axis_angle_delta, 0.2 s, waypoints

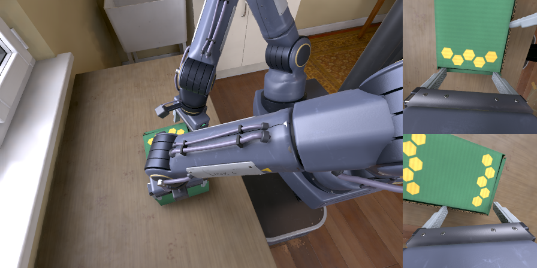R 439 -59 98, 19 -9 -98, 36 -92 16, 110. L 492 114 87, 1 -14 -99, -100 -5 0, 110. Base. Camera 460 332 612, -10 -58 -81, -97 24 -5

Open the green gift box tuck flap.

right position: 0.4 0.1 0.6; rotation: 0.00 0.97 -0.24 2.1
left position: -0.2 0.0 -1.0; rotation: 0.27 0.08 -0.96 1.0; gripper: 11.0
base: 0.0 0.0 0.0
